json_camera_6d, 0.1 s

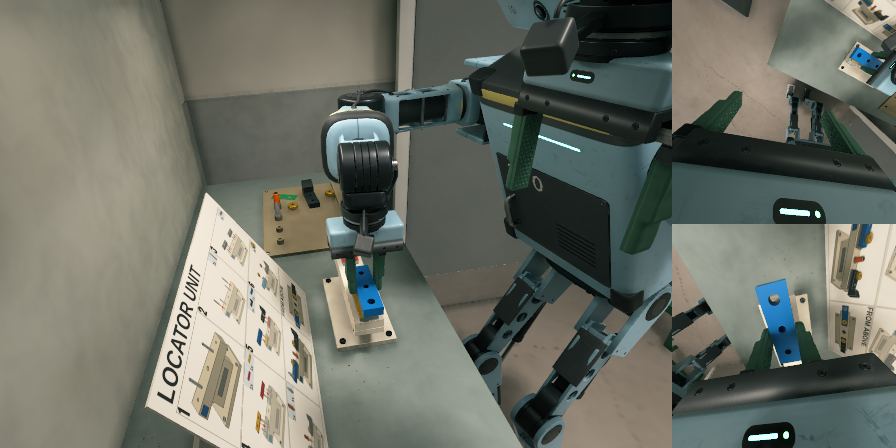R 48 98 648, 4 85 52, -99 12 -12, 32. L 203 -19 338, 6 86 51, -36 -46 81, 110. Base. Camera 1407, -5 -86 -51
{"right": {"position": [0.048, 0.098, 0.648], "rotation": [0.164, 0.506, -0.847, -0.986, 0.122, -0.117], "gripper": 0.032}, "left": {"position": [0.203, -0.019, 0.338], "rotation": [-0.931, 0.233, -0.282, -0.361, -0.463, 0.810], "gripper": 0.110}, "base": [0.000, 0.000, 0.000]}

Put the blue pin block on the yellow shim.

{"right": {"position": [0.048, 0.108, 0.654], "rotation": [0.163, 0.506, -0.847, -0.986, 0.122, -0.117], "gripper": 0.000}, "left": {"position": [0.203, -0.019, 0.338], "rotation": [-0.931, 0.233, -0.282, -0.361, -0.463, 0.810], "gripper": 0.110}, "base": [0.000, 0.000, 0.000]}
